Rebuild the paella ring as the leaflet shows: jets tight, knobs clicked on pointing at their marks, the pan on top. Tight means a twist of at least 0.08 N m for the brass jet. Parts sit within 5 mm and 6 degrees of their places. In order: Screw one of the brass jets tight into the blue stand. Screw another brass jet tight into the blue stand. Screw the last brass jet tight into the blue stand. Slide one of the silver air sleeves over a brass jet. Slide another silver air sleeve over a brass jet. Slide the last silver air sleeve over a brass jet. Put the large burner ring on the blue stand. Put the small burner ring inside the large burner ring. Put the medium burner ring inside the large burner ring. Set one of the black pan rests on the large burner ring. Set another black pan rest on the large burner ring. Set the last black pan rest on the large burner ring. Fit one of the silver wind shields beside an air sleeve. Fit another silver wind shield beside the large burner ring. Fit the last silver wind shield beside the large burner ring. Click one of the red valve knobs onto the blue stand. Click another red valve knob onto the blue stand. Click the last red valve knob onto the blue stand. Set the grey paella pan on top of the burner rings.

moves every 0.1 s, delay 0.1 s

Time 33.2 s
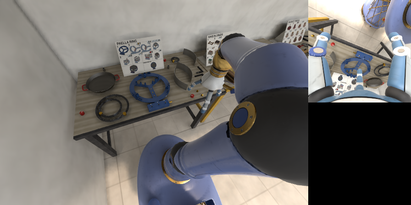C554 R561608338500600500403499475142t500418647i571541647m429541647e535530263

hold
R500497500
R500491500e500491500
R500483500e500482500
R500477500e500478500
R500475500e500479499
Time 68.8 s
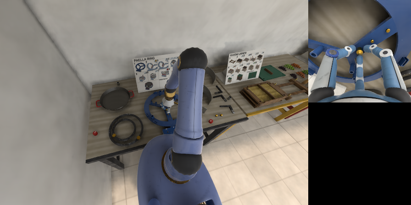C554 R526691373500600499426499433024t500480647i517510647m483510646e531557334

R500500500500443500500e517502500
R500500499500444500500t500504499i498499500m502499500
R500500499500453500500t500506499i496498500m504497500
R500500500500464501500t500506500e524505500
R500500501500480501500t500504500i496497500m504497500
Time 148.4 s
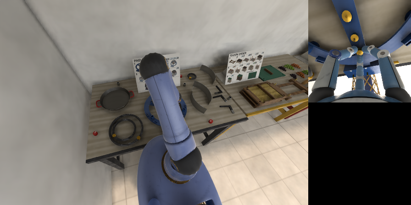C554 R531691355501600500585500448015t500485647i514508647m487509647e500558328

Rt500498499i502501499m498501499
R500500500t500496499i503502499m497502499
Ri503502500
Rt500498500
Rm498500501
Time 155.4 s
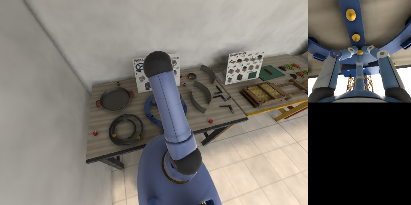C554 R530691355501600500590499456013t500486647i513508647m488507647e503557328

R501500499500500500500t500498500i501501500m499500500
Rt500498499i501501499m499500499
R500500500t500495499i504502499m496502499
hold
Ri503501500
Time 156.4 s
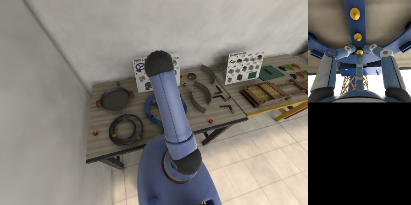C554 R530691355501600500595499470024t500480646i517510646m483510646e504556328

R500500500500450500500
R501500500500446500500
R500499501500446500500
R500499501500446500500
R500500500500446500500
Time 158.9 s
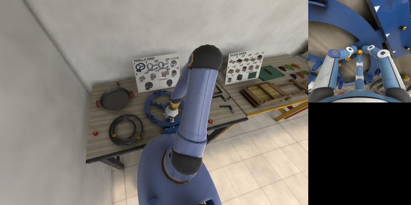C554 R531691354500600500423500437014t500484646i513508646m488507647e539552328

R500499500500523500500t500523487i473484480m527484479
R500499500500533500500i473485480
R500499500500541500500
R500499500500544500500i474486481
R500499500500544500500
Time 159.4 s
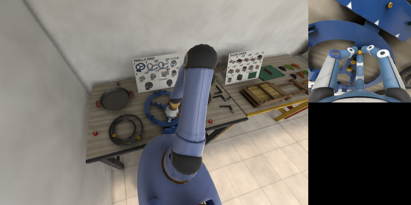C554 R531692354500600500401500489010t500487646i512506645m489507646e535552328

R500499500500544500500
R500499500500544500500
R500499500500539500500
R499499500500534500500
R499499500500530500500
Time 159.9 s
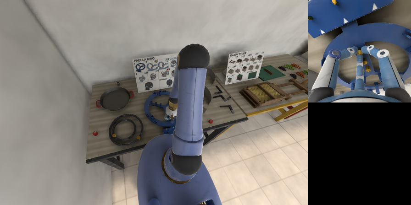C554 R531692353500600500423500564010t500487646i512506645m489507646e529552329

R500499500500527500500i474487481m526483479
R500499500500525500500
R500499500500525500500
R500499500500526500500
R500499500500526501500
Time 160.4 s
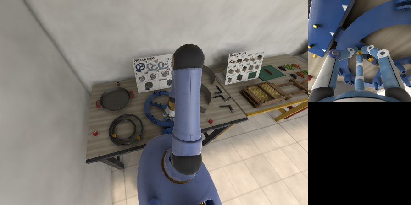C554 R530692354500600500466500594010t500487646i512506645m489507646e526552329

R500499500500526501500
R500499500500525500500e489501499
R500499500500525500500
R500499500500526500500
R500499500500526500500
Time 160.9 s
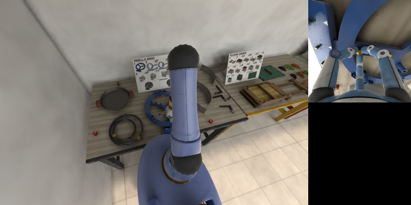C554 R530692354500600500515500599010t500487646i512506645m489507646e522552329

R500499500500526500500
R500499500500526500500
R500499500500526500500m525482479
R500498500500525500500
R500498500500526500500
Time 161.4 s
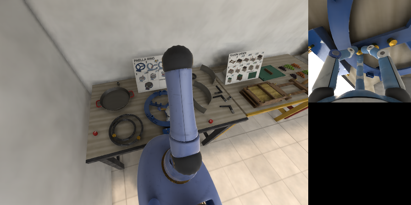C554 R530692354500600500561500579010t500487646i512506645m490508646e518553329

R499498500501526499500
R499498500501524499500i472489481m523480480
R499498501500518500500
R499498501500512500500
R500500500500498500500
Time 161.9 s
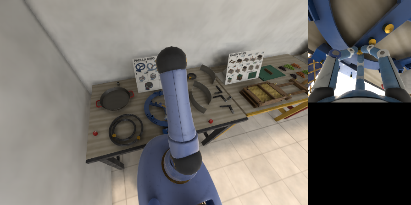C554 R530691355500600500588499547010t500487646i513505645m491509646e513554328

Ri472491481m522477480
hold
hold
hold
R500499500500508500500
R500499501500516500500i471491481m521476479
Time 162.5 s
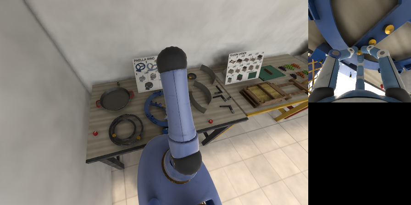C554 R530692355500600500586499551010t500487646i512505645m490509646e513554329

R500499501500518500500
R500499501500517500500t500516491i477494487m519484485
R500499501500511500500t500506497i492498496m506493496
Rt500499500i500501500m499500500
Rt500499500i501502500m498499500
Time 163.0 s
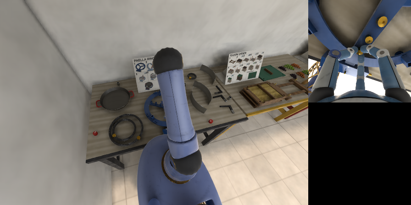C554 R530692355500600500597500525011t500486646i513503645m491510646e511554329

Rt500498500i501502500m498499500
Rt500498500i502502500m498500500
Rt500497499i502502500m498500499
Rm498500499
Rt500499500
Ri501502500m497500500
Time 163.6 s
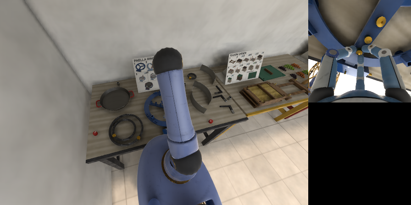C554 R530691355500600500597500525019t500481645i516506646m487511646e510554329

Rt500499501i501502501m497500501
Ri501503501m497499501
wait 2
R499495500
R497489501
R489483506
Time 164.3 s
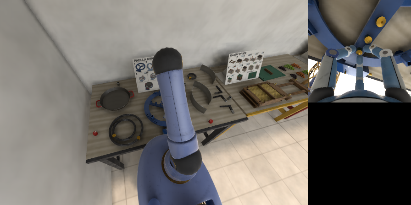C554 R530690355500600500597500525023t500481646i517509646m483510646e510554328

R480479510
R473480513
R470483515
R476488512
R485494507
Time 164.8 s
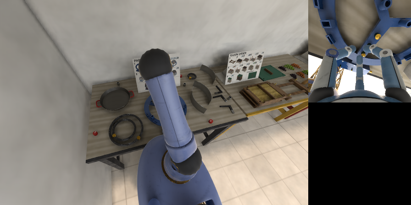C554 R519680361500600500597500525023t500481646i517510646m483510646e500550319

R494498504
R498499502
hold
hold
hold
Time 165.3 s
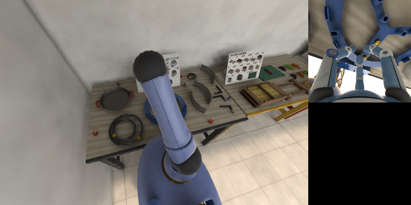C554 R515679363500600500597500525023t500481646i517510646m483510646e497551318

B504501500
B510502500
B517503500
B523505500
B529506500
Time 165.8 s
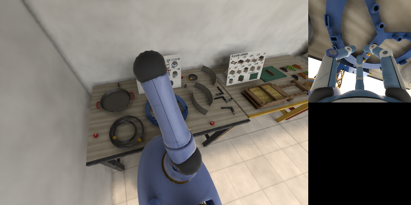C554 R514679363500600500597500525023t500481646i517510646m483510646e498551317

B533507500
B537508500
B540509500
B542509500
B542508499
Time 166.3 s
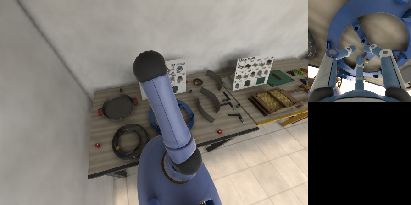C554 R515679363500600500597500525023t500481646i517510646m483510646e498551315

B541508500
B538508500
R500500499 B535508500
B531507500
B525505500
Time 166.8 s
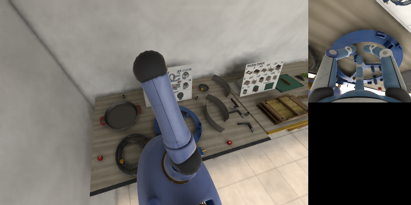C554 R515679363500600500597500525023t500481646i517510646m483510646e498551316

B519504500
B512503500
B506501500
hold
hold
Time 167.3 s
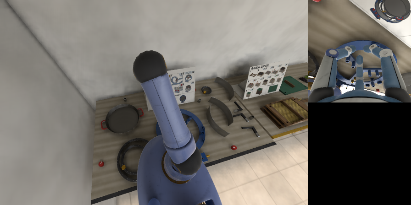C554 R515679363500600500597500525023t500481646i517510646m483510646e497551317

hold
R489500502500495500500t500497500i502501500m498501500
R477500504500488499500t500492500i507504500m493504500
R460501507501479498500t500492500i507504500m493504500
R447502509502472498500
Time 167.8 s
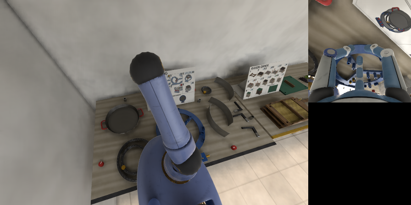C554 R507679364501600500593499537032t500476646i520512646m480512646e495551317

R441502511502469498500
R440502514502468499500
R442502519502468499500
R444502523503468499500
R447503526503468500500
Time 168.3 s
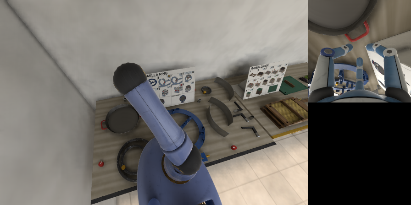C554 R475680372504600505555494583040t500472646i524514647m476514647e482557314

R450503530503468501500
R452503536503468501500
R455503539503469501500
R461505539503471502500
R466508537503474502500
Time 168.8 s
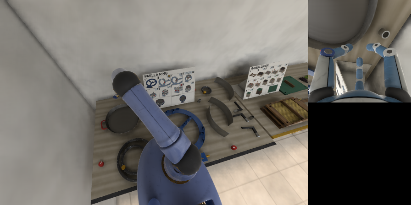C554 R446682392498599511492489599040t500472646i524514647m476514647e476575324

R473512531503479502500
R479514525502484502500
R487511516502490502500
R495508509502495502500
R498504503501498501500
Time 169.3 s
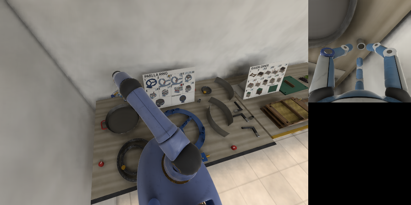C554 R436688402494599512467486593040t500472646i524514647m476514647e476588332

hold
R501500501
hold
hold
hold
R499503500
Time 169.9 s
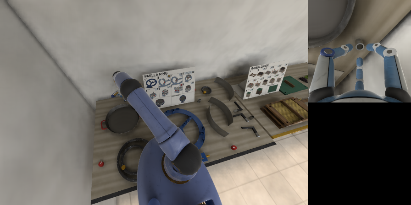C554 R436688403493599513466486593040t500472646i524514647m476514647e476589333

R497507500
R496512499
R497515499
R499513500
R500509500
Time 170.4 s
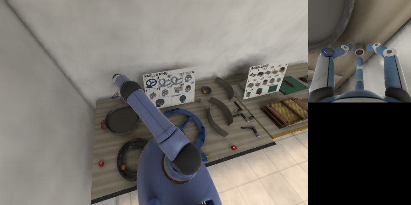C554 R434694403493599513466486593040t500472646i524514647m476514647e475593333

R500504500
hold
hold
Rt500505500i496498500m504497500
hold
Rt500505500i496498500m504498500
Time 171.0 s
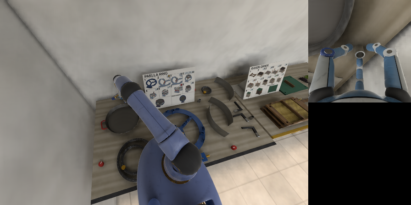C554 R434696403493599513466486593038t500473647i524513647m476514647e475595334

Rt500505500i496498500m505498500
Rt500505500i496498500m504498500
Rt500505500i496498500m504497500
Rt500505500i496497500m504497500
Rt500505500i496497500m505497500
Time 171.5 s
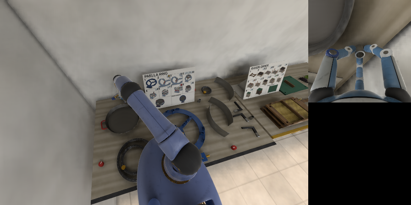C554 R434696403493599513466486593022t500482647i517510647m483510647e475595334

Rt500501499i499499499m502499499
Rt500506497i493496496m508495496
Rt500511494i486492492m514492491
Rt500513493i483491491m517490490
hold
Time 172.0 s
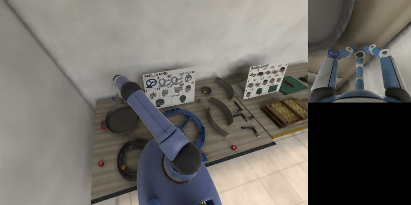C554 R434696403493599513466486593019t500483646i516509646m485509646e475595334

R500497499i485492492
R501493497
R502486491
R504478482e497469485
R507474470
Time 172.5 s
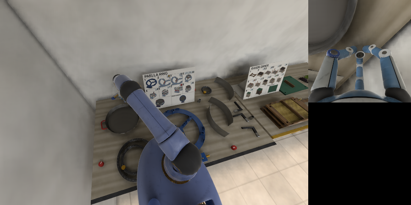C554 R435693401493599513466485593018t500484646i515508646m485509646e475591332

R509473460
R510474454
R510474450
R509475453
R508479459
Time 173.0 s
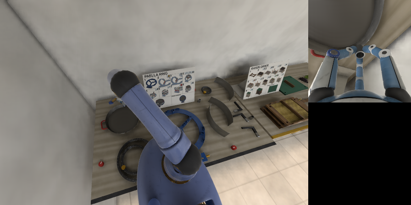C554 R439678379492599514466485593018t500484646i515508646m485509646e476565317

R506484468
R503490479
R501495489
R501498496t500512495i484493492m515489491
R500499499
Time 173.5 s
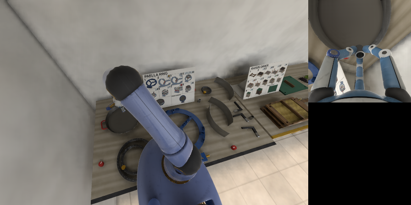C554 R442671364493599513466485593018t500484646i515508646m485509646e480554306

hold
hold
B500499500
Ri486492492m517491491 B498495500
B495489500
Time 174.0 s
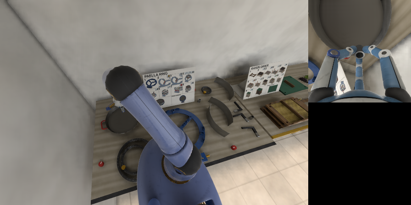C554 R442671364493599513466486593018t500483646i514509646m484508646e480554306

B492484500
B490479499
B487474499
B485469500
B483465500
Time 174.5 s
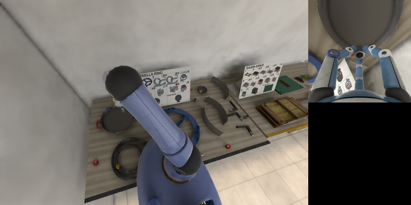C554 R442671364493599513466486593018t500484646i514509646m484508646e480554306

B481461499
B480458499
B479455499
B477453499
B476451499
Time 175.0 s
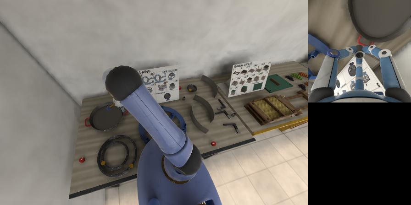C554 R442671364493599513466486593018t500484646i514509646m484508646e480554306

B477451499
Ri487492493m517492491 B477451499
B476451499
B477453500
B478455500
